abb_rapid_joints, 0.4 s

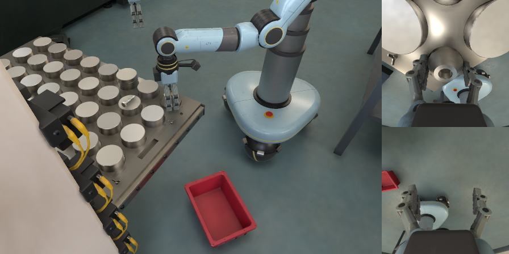R joints 51 0 55 0 -98 0, 629 -241 627, 0 0 -100, 0 -100 0, 104. L joints 37 0 67 0 -95 0, 568 245 562, 0 0 -100, 0 -100 0, 71. Torso joints 277. Camera 652 953 1204, -15 -66 -74, -97 22 -1
T_ROB_R: MoveAbsJ [50.7,0.0,54.9,0.0,-97.7,0.0], vmax, fine, tool0;
T_ROB_R: g_MoveTo 104.0;
T_ROB_L: MoveAbsJ [37.0,0.4,66.6,0.4,-95.4,-0.3], vmax, fine, tool0;
T_ROB_L: g_MoveTo 71.1;
Set_torso [277.1];

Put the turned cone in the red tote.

T_ROB_R: MoveAbsJ [50.6,0.0,55.1,0.0,-97.7,0.0], vmax, fine, tool0;
T_ROB_L: MoveAbsJ [36.9,0.4,68.8,0.4,-97.6,-0.3], vmax, fine, tool0;
T_ROB_L: g_MoveTo 61.5;
